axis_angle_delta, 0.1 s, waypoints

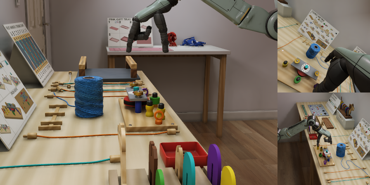R 580 4 205, 1 0 -100, 99 15 1, 70, tips 19 -4 149, 20 117 150, 8 53 89, -13 49 80. Camera 514 1229 318, 7 -97 -21, -100 -8 1

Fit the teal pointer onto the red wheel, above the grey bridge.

position: -4.7 -7.4 2.0; rotation: -0.02 0.11 -0.99 5.4; gripper: 8.2; thumb: 0.0 -0.9 -0.2; index: 0.0 0.8 -0.2; middle: 0.0 0.0 0.0; ring: 0.0 0.0 0.0
